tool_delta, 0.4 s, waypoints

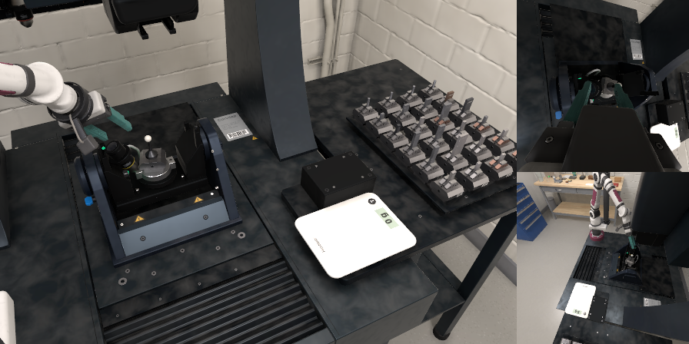R -295 540 695, 15 81 57, 93 -31 20, 44. Camera 749, 0 69 73, 100 0 0

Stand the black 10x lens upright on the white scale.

R497482497496497500500
